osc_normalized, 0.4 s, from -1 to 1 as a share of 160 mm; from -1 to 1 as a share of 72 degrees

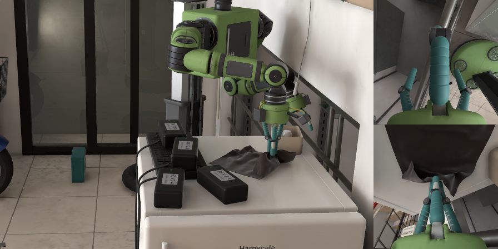R 513 -366 907, 3 -1 -100, -61 79 -2, 4. L 317 214 776, 48 0 -88, 0 -100 0, 102. Camera 1345 -1821 1513, -59 75 -31, 78 63 3

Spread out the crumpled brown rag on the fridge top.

[-0.197, 0.002, 0.030, -0.010, -0.062, 0.154, 0.98, 0.000, 0.000, 0.000, 0.000, 0.000, 0.000, -1.00]
